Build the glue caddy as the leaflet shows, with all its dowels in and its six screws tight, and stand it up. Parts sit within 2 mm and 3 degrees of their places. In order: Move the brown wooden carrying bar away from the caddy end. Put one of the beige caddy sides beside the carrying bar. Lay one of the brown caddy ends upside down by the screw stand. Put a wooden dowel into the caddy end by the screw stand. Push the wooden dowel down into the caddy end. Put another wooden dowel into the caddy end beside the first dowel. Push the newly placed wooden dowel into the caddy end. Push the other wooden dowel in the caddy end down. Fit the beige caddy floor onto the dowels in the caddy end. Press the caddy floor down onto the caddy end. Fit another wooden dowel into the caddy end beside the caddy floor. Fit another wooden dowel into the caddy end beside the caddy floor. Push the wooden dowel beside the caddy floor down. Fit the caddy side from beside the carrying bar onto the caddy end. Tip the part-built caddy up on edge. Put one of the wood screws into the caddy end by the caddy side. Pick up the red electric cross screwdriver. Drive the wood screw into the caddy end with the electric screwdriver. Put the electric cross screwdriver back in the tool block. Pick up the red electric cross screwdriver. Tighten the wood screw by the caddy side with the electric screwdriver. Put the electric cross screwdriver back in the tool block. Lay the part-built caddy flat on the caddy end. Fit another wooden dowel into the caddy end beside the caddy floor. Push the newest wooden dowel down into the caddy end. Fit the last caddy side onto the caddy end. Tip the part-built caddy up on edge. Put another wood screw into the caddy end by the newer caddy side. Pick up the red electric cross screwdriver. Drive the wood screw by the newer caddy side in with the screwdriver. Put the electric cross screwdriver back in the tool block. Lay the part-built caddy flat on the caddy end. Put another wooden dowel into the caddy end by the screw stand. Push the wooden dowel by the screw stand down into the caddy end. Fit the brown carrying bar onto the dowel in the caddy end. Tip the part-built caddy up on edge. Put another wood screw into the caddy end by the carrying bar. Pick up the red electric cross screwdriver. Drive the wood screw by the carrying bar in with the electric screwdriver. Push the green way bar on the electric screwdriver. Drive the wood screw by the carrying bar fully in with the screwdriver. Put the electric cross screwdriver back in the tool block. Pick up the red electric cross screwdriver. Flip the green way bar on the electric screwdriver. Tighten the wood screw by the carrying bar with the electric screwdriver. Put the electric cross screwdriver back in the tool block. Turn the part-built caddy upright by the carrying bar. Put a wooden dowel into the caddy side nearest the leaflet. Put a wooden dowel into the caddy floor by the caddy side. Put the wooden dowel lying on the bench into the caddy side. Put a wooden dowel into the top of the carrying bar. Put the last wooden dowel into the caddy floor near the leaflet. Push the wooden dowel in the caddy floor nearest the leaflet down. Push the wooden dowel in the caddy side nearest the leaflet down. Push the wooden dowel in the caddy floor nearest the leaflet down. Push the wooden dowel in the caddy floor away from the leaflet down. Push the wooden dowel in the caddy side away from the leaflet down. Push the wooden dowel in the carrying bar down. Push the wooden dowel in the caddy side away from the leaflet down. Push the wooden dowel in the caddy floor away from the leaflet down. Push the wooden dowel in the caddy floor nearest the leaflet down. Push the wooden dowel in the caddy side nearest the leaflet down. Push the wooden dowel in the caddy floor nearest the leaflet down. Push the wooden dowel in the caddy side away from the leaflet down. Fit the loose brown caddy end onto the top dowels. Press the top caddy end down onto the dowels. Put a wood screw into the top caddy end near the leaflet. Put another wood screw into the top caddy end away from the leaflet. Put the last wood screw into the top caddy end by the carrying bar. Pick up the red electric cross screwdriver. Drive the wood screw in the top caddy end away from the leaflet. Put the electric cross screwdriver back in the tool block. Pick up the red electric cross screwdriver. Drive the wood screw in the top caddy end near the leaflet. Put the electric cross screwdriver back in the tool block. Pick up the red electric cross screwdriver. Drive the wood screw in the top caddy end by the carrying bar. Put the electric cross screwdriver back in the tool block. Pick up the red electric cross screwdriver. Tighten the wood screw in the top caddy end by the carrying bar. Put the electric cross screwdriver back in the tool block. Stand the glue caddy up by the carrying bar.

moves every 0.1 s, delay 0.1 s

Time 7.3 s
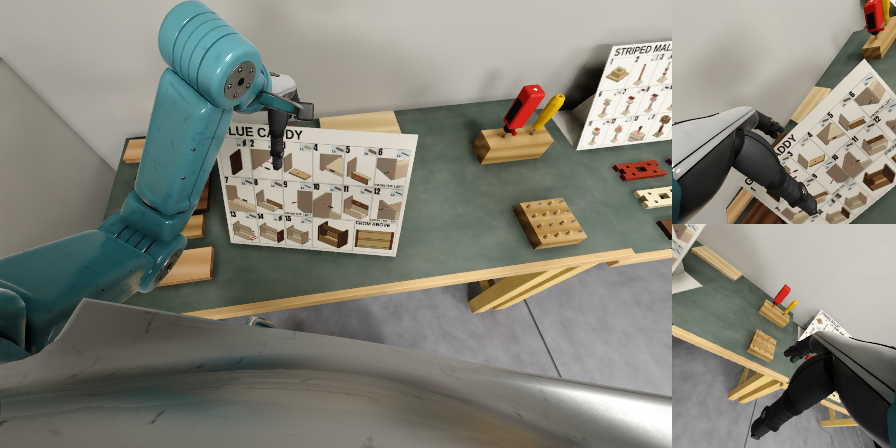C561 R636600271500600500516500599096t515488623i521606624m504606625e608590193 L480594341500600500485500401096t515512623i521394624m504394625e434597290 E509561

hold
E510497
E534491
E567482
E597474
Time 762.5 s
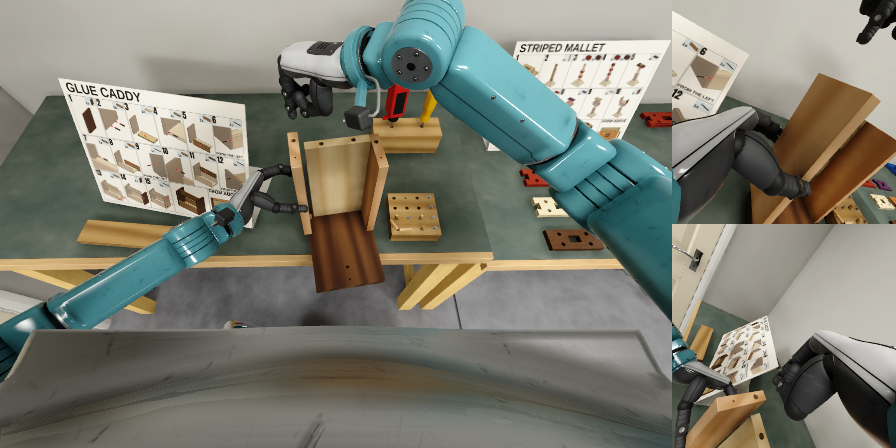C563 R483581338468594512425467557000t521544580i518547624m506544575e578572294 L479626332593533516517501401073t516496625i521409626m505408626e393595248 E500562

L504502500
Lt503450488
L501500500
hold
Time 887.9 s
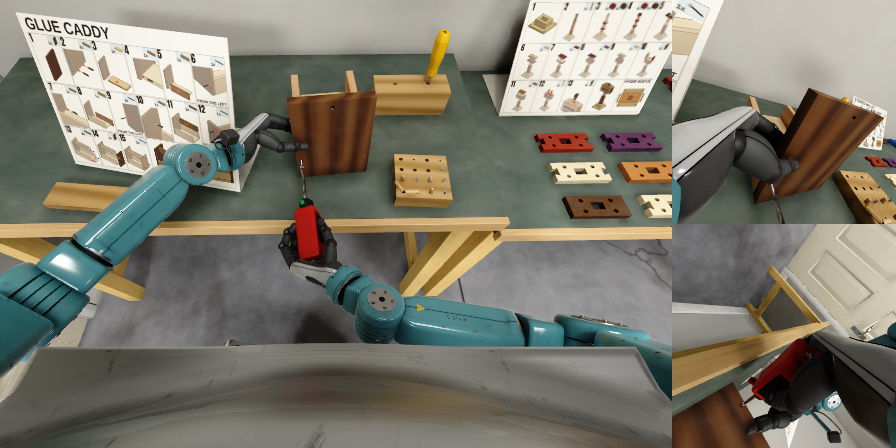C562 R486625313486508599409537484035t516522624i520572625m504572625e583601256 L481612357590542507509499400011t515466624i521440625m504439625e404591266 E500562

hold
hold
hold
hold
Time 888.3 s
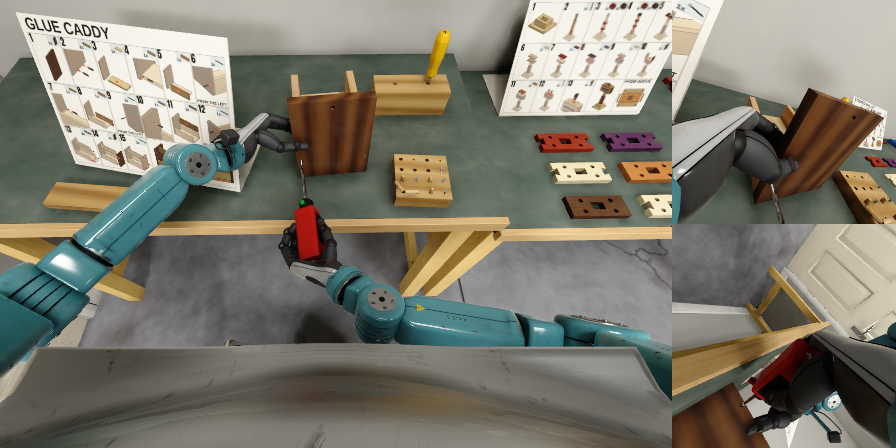C562 R486625313486508599409537484035t516522624i520572625m504572625e583601255 L481612357590542507509499400011t515466624i521440625m504439625e404591266 E500562

hold
Rt502540484i500473491
hold
hold
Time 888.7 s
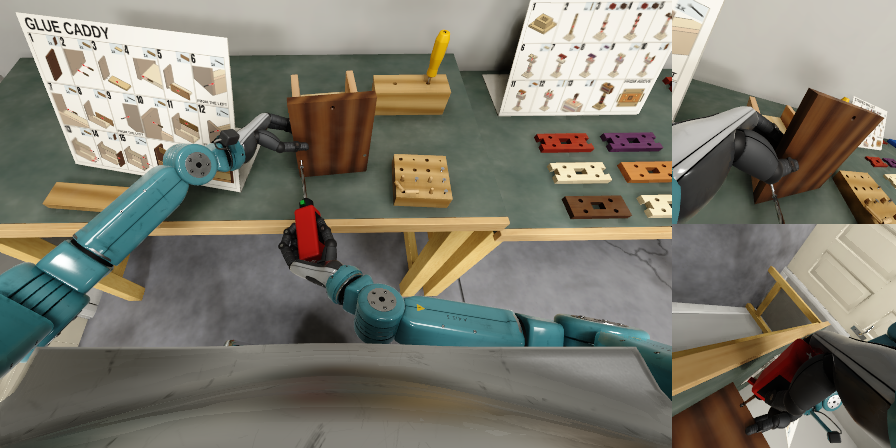C562 R486625313486508599409537484035t514522624i522572625m505573625e583601256 L481612357590542507509499400011t515466624i521440625m504439625e404591266 E500562

hold
hold
hold
hold
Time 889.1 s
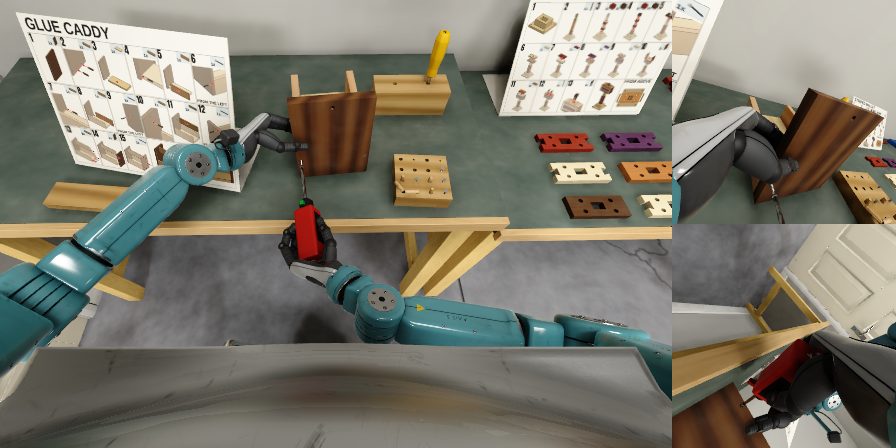C562 R486625313486508599409537484035t513522624i522572625m505573625e583601256 L481612357590542507509499400011t515466624i521440625m504439625e404591266 E500562

Rt506540484
hold
hold
hold
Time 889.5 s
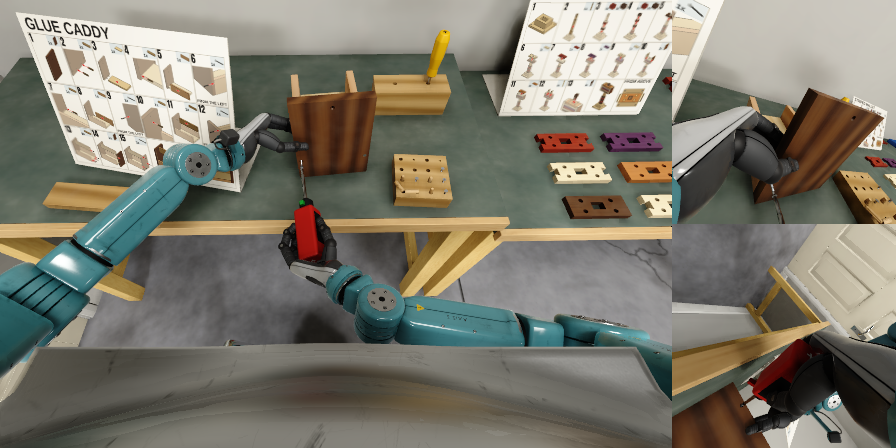C562 R486625313486508599409537484035t513522624i522572625m505573625e583601256 L481612357590542507509499400011t515466624i521440625m504439625e404591266 E500562

Rt507540484
hold
R500499504
R500499505
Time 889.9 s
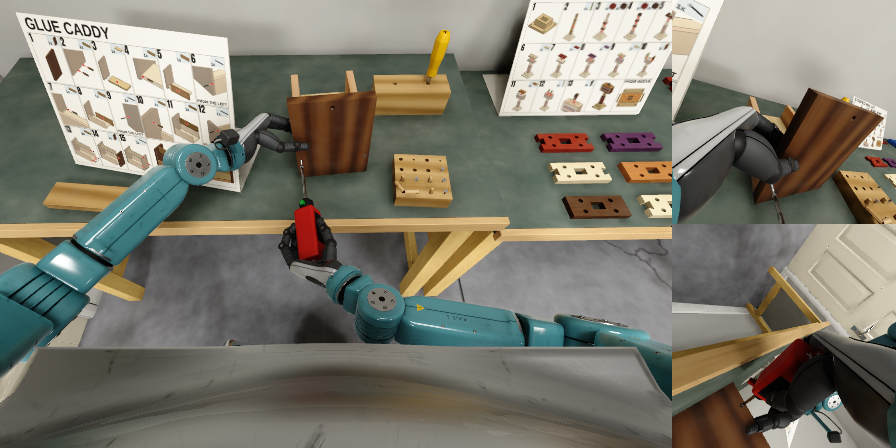C562 R486625313486508599409537484035t514522624i522572625m505573625e583601256 L481612357590542507509499400011t515466624i521440625m504439625e404591266 E500562

R500498506 L500502497
R500498506
R500498507
hold
R500498508 L501502497t506458475i498533482
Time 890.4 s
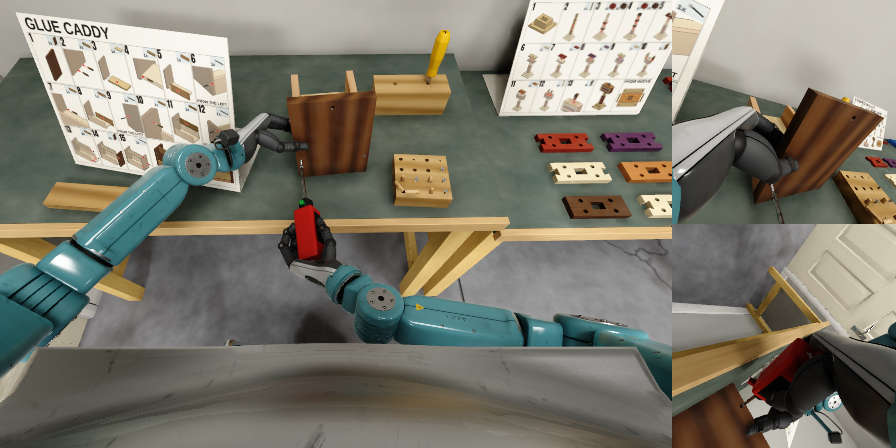C562 R485625313486508599409537484035t514522624i522572625m505573625e582601256 L481612357590542508509499400011t515465624i521439626m504439625e404591266 E500562

R500498508t507540484
R500498508
hold
hold
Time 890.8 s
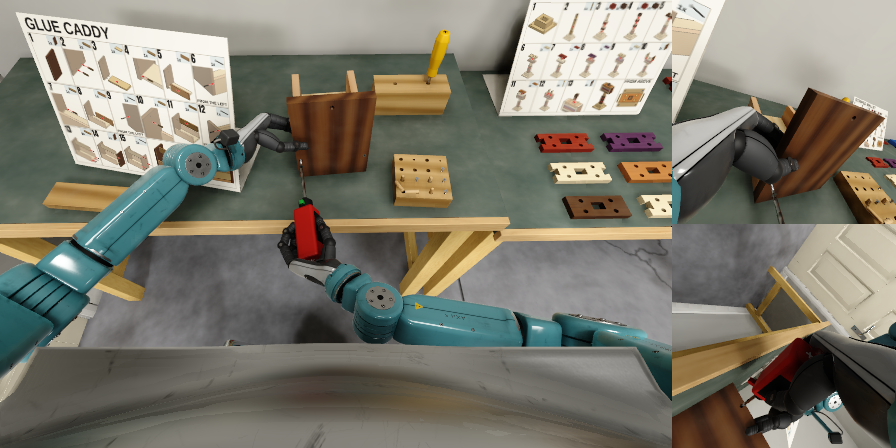C562 R485625314486508599409537484035t515522624i522572625m505573625e582601256 L481612357590542508509499400011t515465623i522439626m505439625e404591266 E500562

hold
hold
hold
R501498507
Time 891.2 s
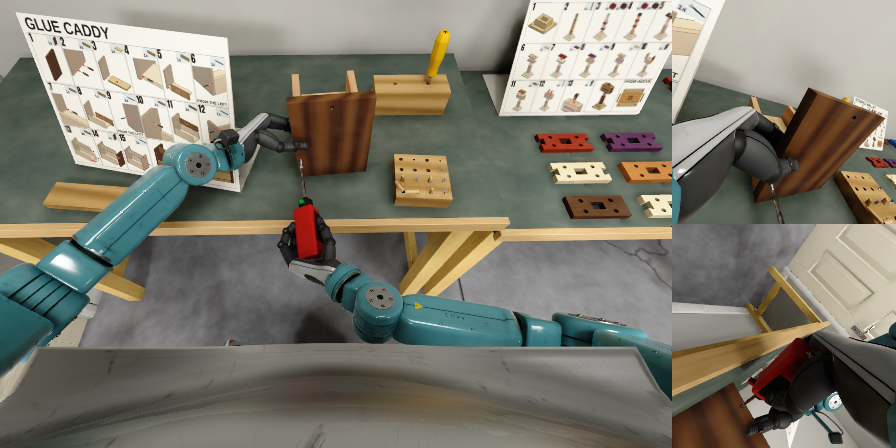C562 R485625314486508599409537484035t516522624i522572625m505573625e582601256 L481612357590542508509499400011t515465623i522439626m505439625e404591266 E500562

hold
hold
hold
hold
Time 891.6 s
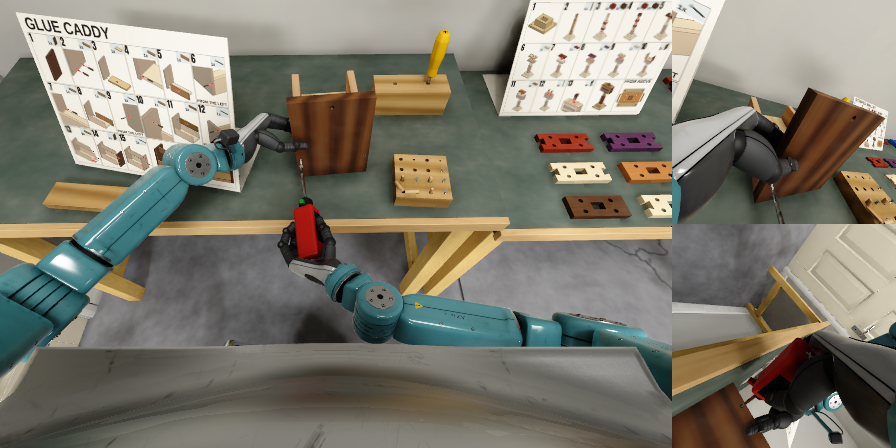C562 R485625314486508599409537484035t516522624i522572625m505573625e582601256 L481612357590542508509499400011t515465623i522439626m505439625e404591266 E500562

hold
hold
hold
hold
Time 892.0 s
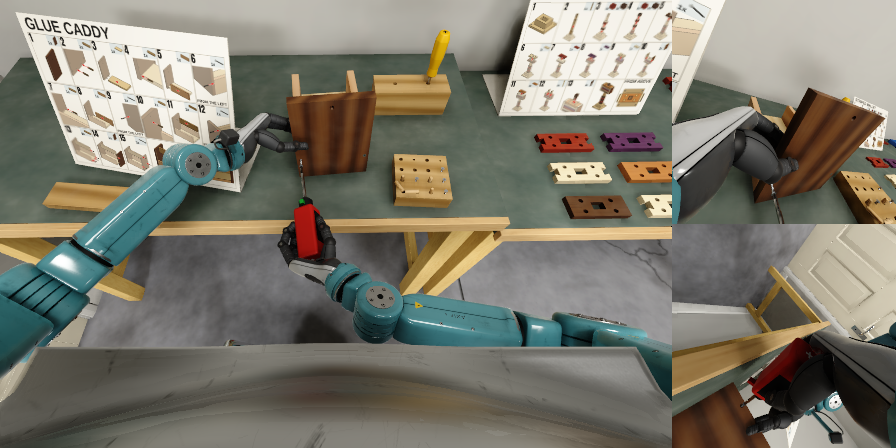C562 R485625314486508599409537484035t516522624i522572625m505573625e582601256 L481612357590542508509499400011t515465623i522439626m505439625e404591266 E500562

hold
R501499507
hold
R500498508
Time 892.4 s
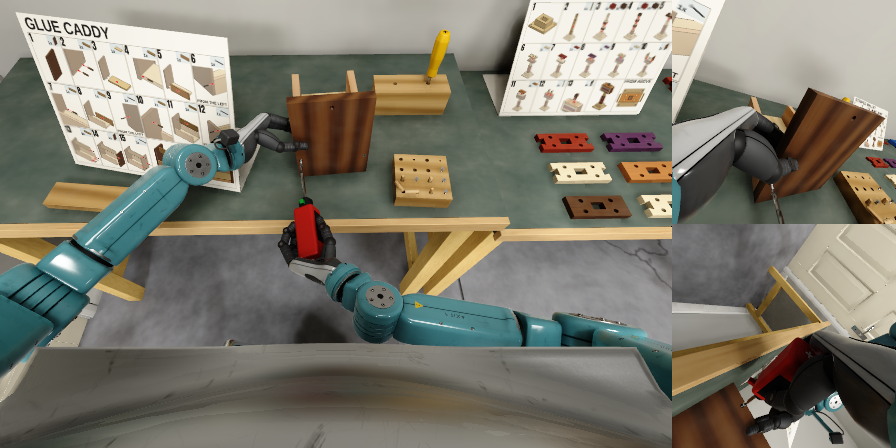C562 R485626314486508599409537484035t516522624i522572625m505573625e582601256 L481612357590542508509499400011t515465623i522439626m505439625e404591266 E500562

L502501496
R500497508
R501498509 Lt507459476m500518492
L502502495
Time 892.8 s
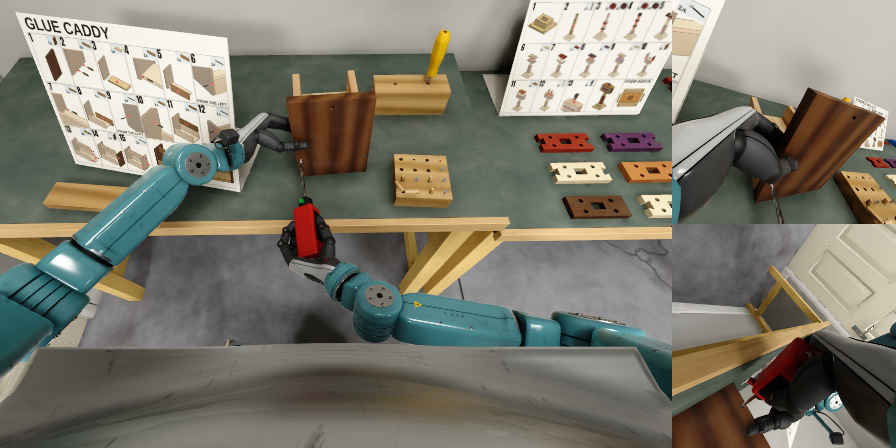C562 R485625314486508599409537484035t516522624i522572625m505573625e582601256 L481612357590542508509499400011t515465623i522439626m504438625e404591266 E500562

R501498509
hold
R500497509
Rt507540483
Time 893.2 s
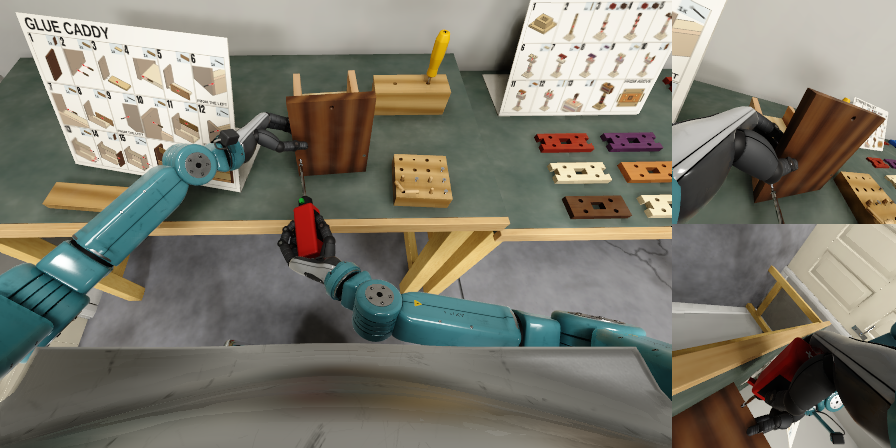C562 R485625315486508599409537484035t515522624i522572625m505573625e582601257 L481612357590542508510499400011t515465623i522439626m503438626e404591266 E500562

R501498509
hold
hold
hold
